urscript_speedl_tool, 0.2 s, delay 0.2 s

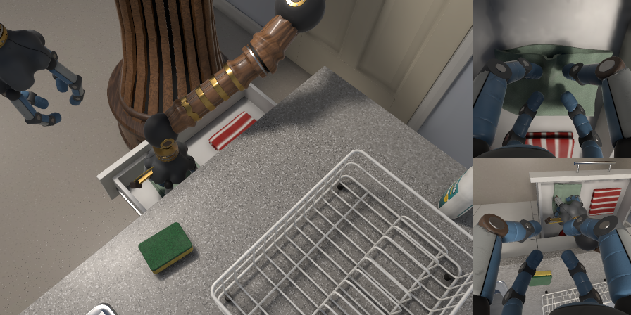R -352 684 511, 22 97 6, 97 -22 -3, 50, tips 0 -35 179, 35 0 179, 0 35 179, -35 0 179. L -163 1104 531, 0 100 1, -100 0 2, 47, tips 0 34 178, 33 0 178, 0 -32 178, -33 0 178. Camera 1155, 1 87 49, 100 -1 0

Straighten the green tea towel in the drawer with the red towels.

speedl(in_tool([0.000, 0.000, 0.000, 0.00, 0.00, 0.00]), a=5) # right
rq_move(189) # right
set_thumb([0.000, 0.000, 0.000]) # right
set_index([0.000, 0.000, 0.000]) # right
set_middle([0.000, 0.000, 0.000]) # right
set_ring([0.000, 0.000, 0.000]) # right
speedl(in_tool([0.000, -0.001, 0.008, 0.00, 0.00, 0.00]), a=5) # left
rq_move(190) # left
set_thumb([0.000, 0.000, 0.000]) # left
set_index([0.000, 0.000, 0.000]) # left
set_middle([0.000, 0.000, 0.000]) # left
set_ring([0.000, 0.000, 0.000]) # left
